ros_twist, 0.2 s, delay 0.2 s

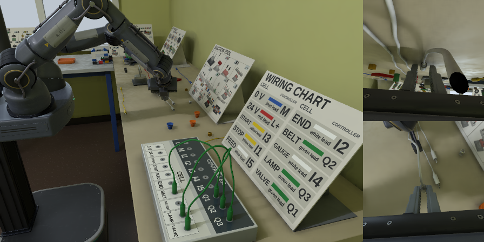R 580 -69 867, 15 62 -77, 97 -23 0, 11. L 590 230 798, -1 77 -64, -100 -2 0, 22. Base. Camera 364 -1171 1267, 23 88 -42, 97 -26 0

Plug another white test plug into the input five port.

right_twist: {linear: {x: 0.000, y: 0.000, z: 0.000}, angular: {x: 0.00, y: 0.00, z: 0.00}}
right_gripper: {position: 0.000}
left_twist: {linear: {x: 0.000, y: 0.000, z: 0.000}, angular: {x: 0.00, y: 0.01, z: 0.04}}
left_gripper: {position: 0.000}
cmd_vel: {linear: {x: 0.000, y: 0.000}, angular: {z: 0.00}}
